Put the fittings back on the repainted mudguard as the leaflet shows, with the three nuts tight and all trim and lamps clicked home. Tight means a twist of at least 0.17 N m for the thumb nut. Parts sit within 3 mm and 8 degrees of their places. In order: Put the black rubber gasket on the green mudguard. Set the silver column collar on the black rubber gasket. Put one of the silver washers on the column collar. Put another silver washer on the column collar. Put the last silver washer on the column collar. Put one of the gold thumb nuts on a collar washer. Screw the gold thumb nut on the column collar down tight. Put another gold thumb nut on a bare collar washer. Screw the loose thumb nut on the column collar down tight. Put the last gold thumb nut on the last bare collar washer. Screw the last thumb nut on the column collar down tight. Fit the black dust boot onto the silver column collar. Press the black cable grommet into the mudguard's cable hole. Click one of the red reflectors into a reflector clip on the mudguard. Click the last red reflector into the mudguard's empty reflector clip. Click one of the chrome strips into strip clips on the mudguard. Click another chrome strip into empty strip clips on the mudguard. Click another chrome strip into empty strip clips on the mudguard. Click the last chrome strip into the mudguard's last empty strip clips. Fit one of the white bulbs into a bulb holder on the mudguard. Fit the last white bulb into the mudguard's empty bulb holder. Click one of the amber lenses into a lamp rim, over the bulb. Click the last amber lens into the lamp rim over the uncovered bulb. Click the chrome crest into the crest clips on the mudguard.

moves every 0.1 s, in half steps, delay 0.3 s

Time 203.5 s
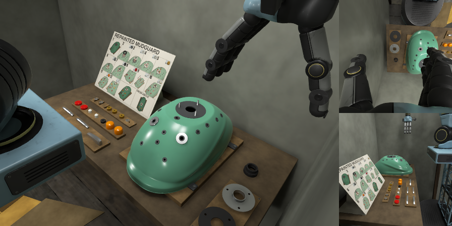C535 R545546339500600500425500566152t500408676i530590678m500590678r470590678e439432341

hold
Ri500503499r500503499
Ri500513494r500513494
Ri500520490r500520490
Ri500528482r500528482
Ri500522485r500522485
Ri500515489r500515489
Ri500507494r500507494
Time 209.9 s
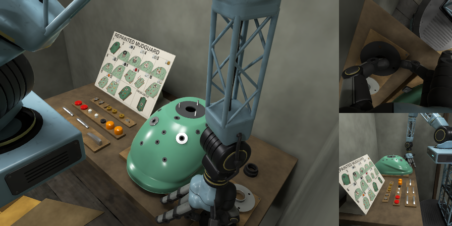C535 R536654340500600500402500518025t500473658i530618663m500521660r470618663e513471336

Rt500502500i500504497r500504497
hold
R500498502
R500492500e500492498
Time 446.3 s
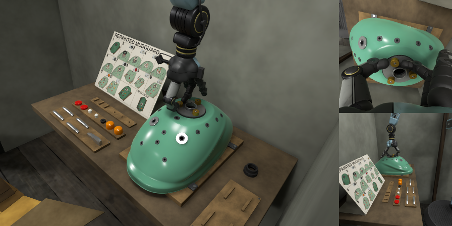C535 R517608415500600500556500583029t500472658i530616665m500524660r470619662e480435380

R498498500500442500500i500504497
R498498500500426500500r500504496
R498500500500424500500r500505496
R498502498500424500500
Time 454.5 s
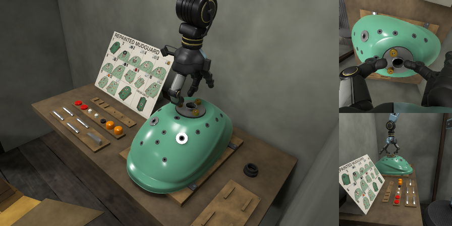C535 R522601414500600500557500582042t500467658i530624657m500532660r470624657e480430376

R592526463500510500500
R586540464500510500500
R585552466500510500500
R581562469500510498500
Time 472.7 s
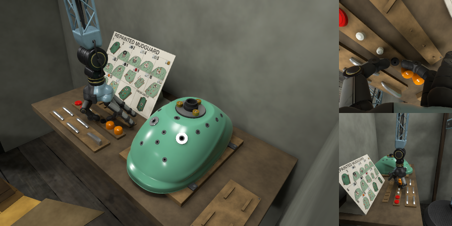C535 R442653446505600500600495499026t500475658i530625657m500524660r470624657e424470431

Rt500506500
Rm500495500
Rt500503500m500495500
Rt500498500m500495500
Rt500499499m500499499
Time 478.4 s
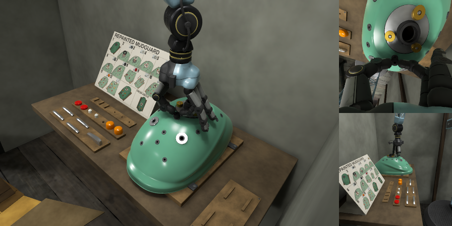C535 R515606399505600498593495465014t500479659i530604673m500516660r470595676e469430388

R499512496
R499516496
R498518498
R498522498
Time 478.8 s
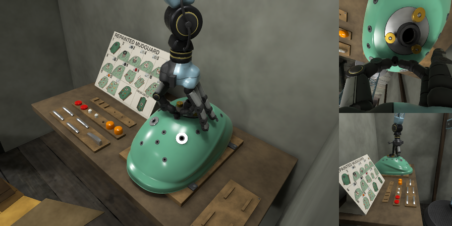C535 R515606400505600498593495465013t500480658i530604673m500516660r470595676e469430389

R500522498
hold
R499518494
hold
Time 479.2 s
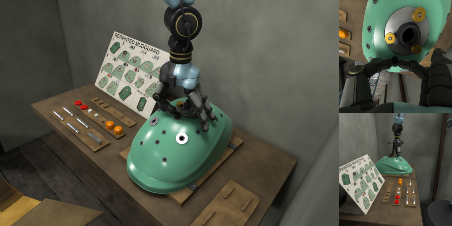C535 R515607400505600498593495465014t500480657i530604673m500517659r470595676e469431389

hold
R497508495t500511495m500483492r500499500
R497498495t500509496m500486494
R499482494m500487495
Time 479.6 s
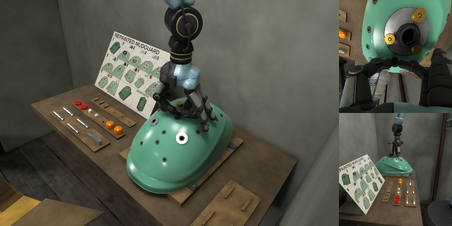C535 R515607400505600498593495465014t500480657i530604673m500516659r470595676e469431389

R499464494t500508496m500489495
R500456498t500507497
R498462500m500490495
R500480502t500506497
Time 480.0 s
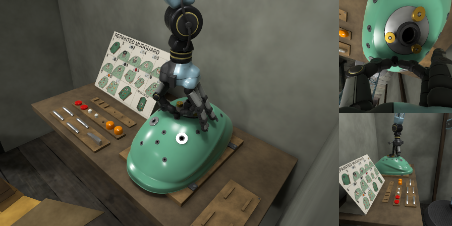C535 R515605399505600498593495465013t500480658i530604673m500516660r470594676e468430388

R500494500
hold
Rm500491495
R498504500t500507497i500504497m500489494r500502499
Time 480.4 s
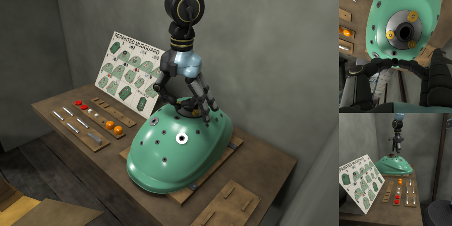C535 R515598399505600498593495465013t500480658i530605672m500516660r470594676e464424387

R498518500t500510494i500505497m500483490r500503499
R498532498t500512493i500504497m500481488r500502499
R498536500m500480488r500500501
R498528502
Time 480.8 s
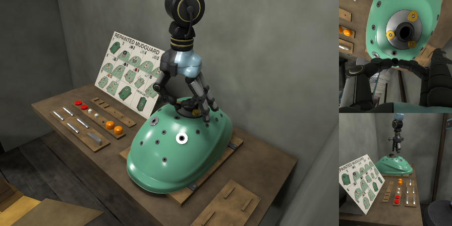C535 R515598399505600498593495465013t500480658i530605673m500516660r470595676e464424387

R498520500t500513493i500503498r500498501
R500512500r500499500
R502506502
R503504503
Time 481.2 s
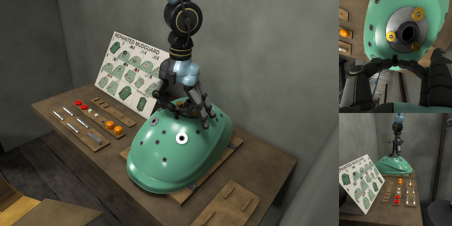C535 R514605399505600498594495465013t500480658i530604673m500516660r470597676e468429389

R504504501
R505504497
R503504493
R501504494
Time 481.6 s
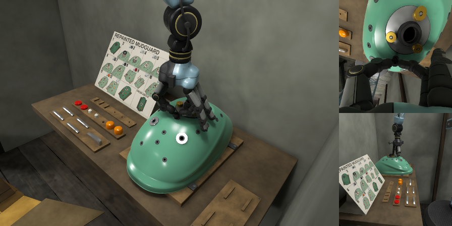C535 R514606400505600498593495465013t500480658i530604673m500516660r470595676e468430389

R497504495
R493504497
R494504501
R495506505
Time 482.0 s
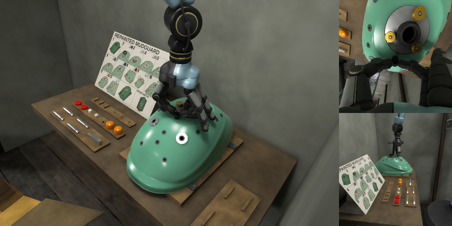C535 R515606399505600498594495465013t500480658i530604673m500516660r470596676e469430388

R499506504
R503506503
R502506502
R500506498
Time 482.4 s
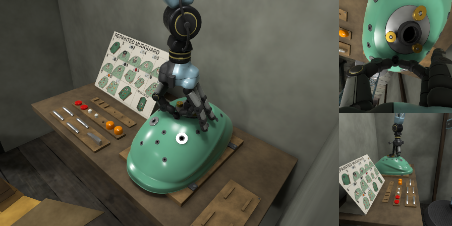C535 R514606400505600498593495465013t500480658i530604673m500516660r470596676e468430389

R499510496
R500514498
R500516498
R500520498
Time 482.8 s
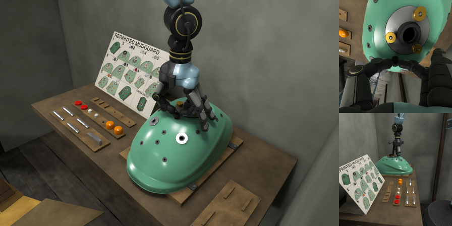C535 R515606400505600498593495465013t500480658i530604673m500516660r470596676e469430389

R500520498
R500520498
hold
R500520498
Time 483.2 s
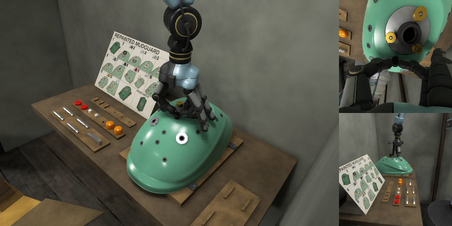C535 R515607400505600498593495465013t500480657i530604673m500517659r470596676e469431389

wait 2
R500510498t500510496m500482493r500499500
R500498498t500509497m500484494
R500482498t500508497m500486495
R500464498t500508496m500488494
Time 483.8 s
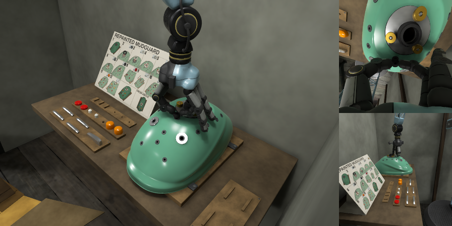C535 R515607400505600498593495465013t500480657i530604673m500517659r470595676e469431389

R500456500t500507496m500489494
R500464500
R500480502m500490494
Rt500506497
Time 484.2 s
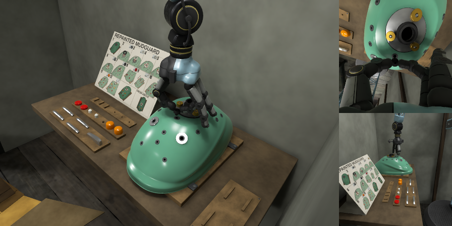C535 R515601399505600498593495465013t500480658i530604673m500516661r470594676e467427388

Rm500491495
hold
R500504500t500507496i500504497m500489494r500502500
R500518498t500511494i500505497m500483490r500503499
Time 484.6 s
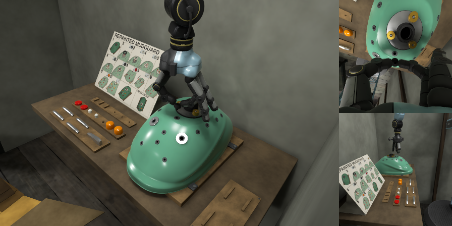C535 R515598400505600498593495465013t500480658i530604673m500516661r470594676e464424387

R500532498t500513493m500481488r500501500
R500534498i500504497m500480488r500499500
R502528498
R500520498i500501499
R500514500
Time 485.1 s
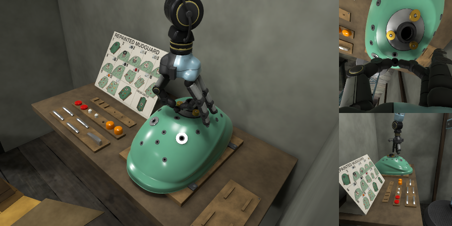C535 R515601399505600498593495465013t500480658i530606672m500516661r470597675e466427388

R503506503
R503502505
R504502501
R503502497
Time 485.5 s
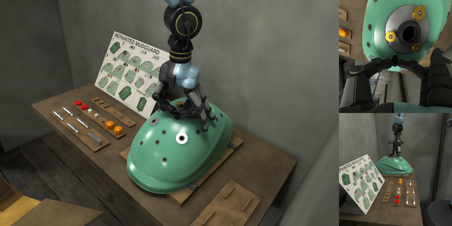C535 R515606399505600498594495465013t500480658i530603673m500516660r470595676e469430389

R503502493
R500504492
R496504491
R492504494
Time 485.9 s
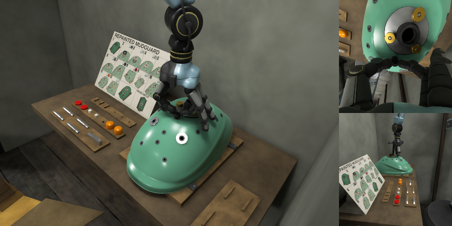C535 R515606400505600498594495465012t500480659i530603673m500516661r470595676e469430389

R492504500
R493504504
R495504505
R498504509
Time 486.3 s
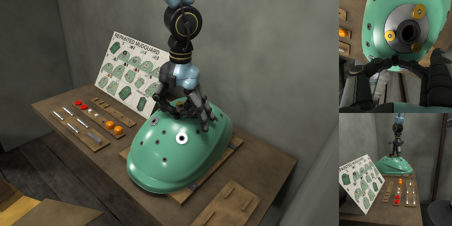C535 R515606399505600498593495465012t500480658i530603673m500516660r470595676e469430388

R504504507
R507506503
R504506499
R499506496
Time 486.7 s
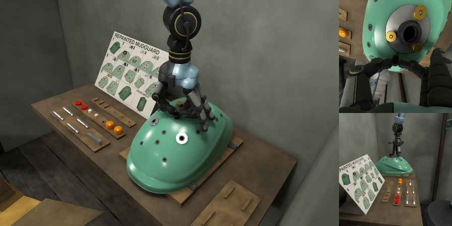C535 R514606399505600498593495465012t500480658i530603673m500516660r470595676e468430389

R499510496
R499514496
R499518496
R502522498
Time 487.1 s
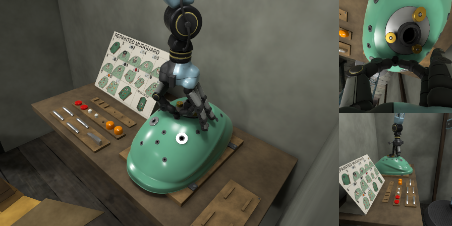C535 R515606400505600498594495465012t500480658i530603673m500516660r470595676e469430389

hold
R499520496
hold
hold
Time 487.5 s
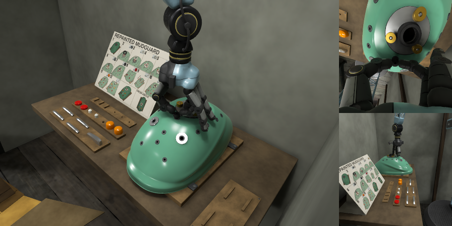C535 R515606400505600499594495465013t500480657i530603673m500517659r470595676e469431389

hold
R497506495t500511495m500483492r500499501
R497494495t500509496m500485493
R499476496t500508497m500486494
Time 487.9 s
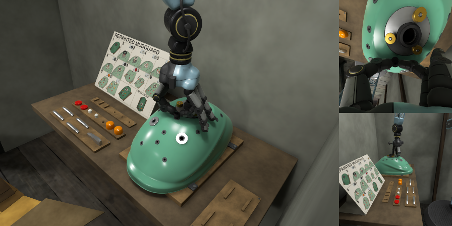C535 R515607400505600498593495465013t500480657i530603673m500516659r470595676e469431389

R500460500t500507497m500487493
R500458502t500506497m500488493
R500466500m500488494
R500480500t500506498m500489494
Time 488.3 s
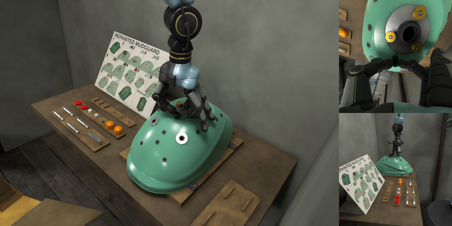C535 R515605399505600498593495465012t500481657i530603673m500517661r470595676e468429388

Rt500505498
hold
hold
hold
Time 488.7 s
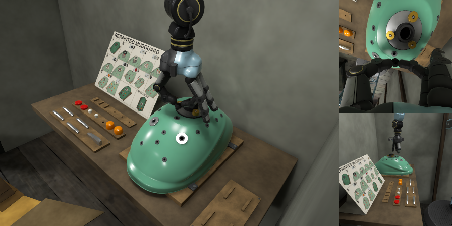C535 R515598399505600498593495465012t500481658i530603673m500517661r470595677e464424387

R500518500t500506497i500505496m500487493r500502499
R498534500t500510495i500506496m500482489r500503498
R500536500t500512494m500479487r500502499
R500528500i500505496r500500499
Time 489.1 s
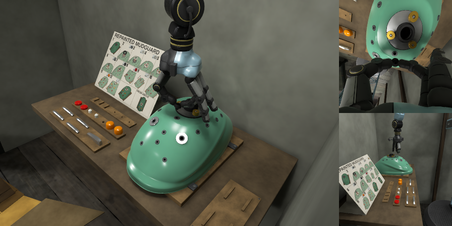C535 R515598400505600498593495465012t500481658i530603673m500517661r470595677e464424387

R500520500r500499501
R500512502
R503506503
R503502503
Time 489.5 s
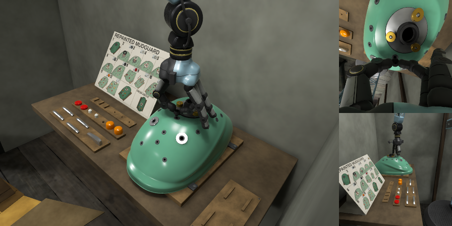C535 R515605400505600498594495465012t500481658i530604673m500517661r470596675e468429389

R504500499
R503500495
R503500493
R500502492
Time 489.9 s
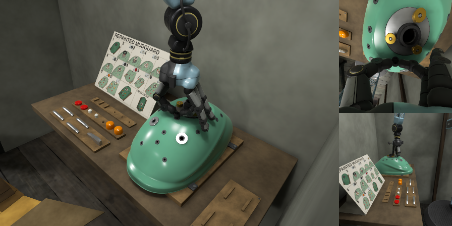C535 R515606400505600498593495465012t500481658i530602674m500516661r470596676e468431389

R496502493
R493502495
R492502500
R491502504
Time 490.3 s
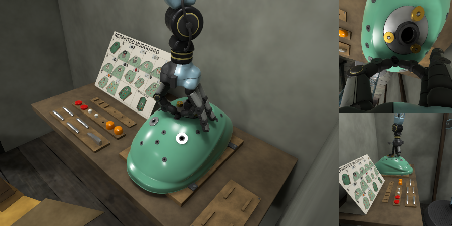C535 R515606399505600498593495465012t500481658i530602674m500517661r470596676e469430388

R493502506
R495502507
R500502508
R504504507
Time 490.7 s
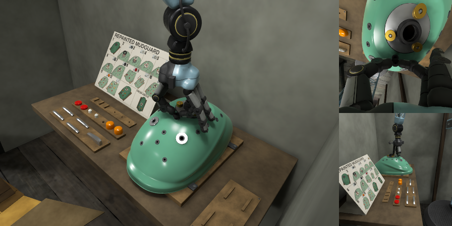C535 R514606399505600498593495465012t500481658i530602674m500517661r470596676e469430388

R507504505
R509502502
R503502497
R497502495
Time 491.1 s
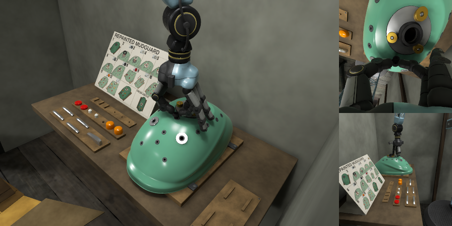C535 R514606400505600498593495465012t500481658i530602674m500517661r470596676e468430389

R497506495
R497510497
R497514497
R497516497
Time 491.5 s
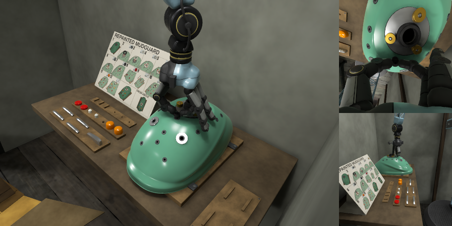C535 R515606400505600498594495465012t500481658i530602674m500517661r470596676e469431389

R499518496
hold
hold
hold
hold
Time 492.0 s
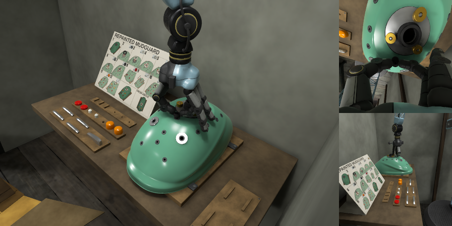C535 R515607400505600498593495465013t500481658i530602674m500517660r470596676e469431389

R499510496t500511495i500505497m500481491r500499500
R499504496t500509496m500485493
R499500496t500507497m500488495r500499500
R499494496t500506497m500490495
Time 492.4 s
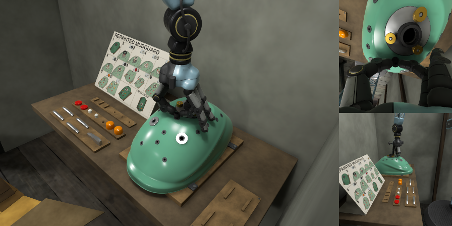C535 R515607400505600498593495465013t500481657i530602674m500517660r470596676e469431389

R500488498t500505498m500491496
R500486500t500504498m500492496
R500490500i500503498m500493497r500502499
Ri500504497m500494497r500504498
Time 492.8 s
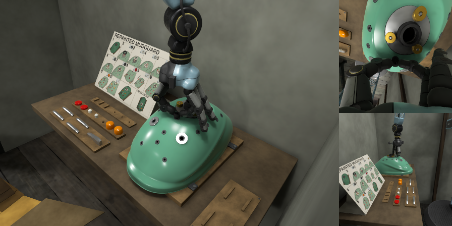C535 R515606399505600498593495465013t500481658i530606672m500517661r470594676e469430389

Rt500503498i500505496r500506497
Rt500503499i500505496r500507496
R500498500i500507495m500493497r500507496
R500486500t500505498i500506496m500491496r500503499
